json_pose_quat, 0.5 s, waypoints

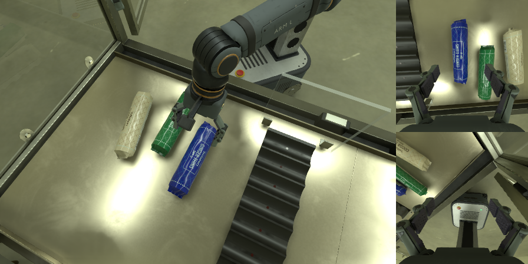R 579 42 260, -11 11 -99, -1 -99 -11, 106. L 496 500 185, 23 13 -96, 70 -71 7, 92. Camera 566 730 698, -13 -41 -90, -94 34 -1
{"right": {"position": [0.579, 0.042, 0.260], "rotation": [0.054, -0.997, 0.000, 0.055], "gripper": 0.106}, "left": {"position": [0.496, 0.500, 0.185], "rotation": [0.017, -0.915, -0.380, -0.134], "gripper": 0.092}}

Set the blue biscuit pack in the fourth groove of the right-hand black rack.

{"right": {"position": [0.579, 0.042, 0.201], "rotation": [0.054, -0.997, 0.000, 0.054]}, "left": {"position": [0.496, 0.499, 0.125], "rotation": [0.017, -0.915, -0.380, -0.133]}}
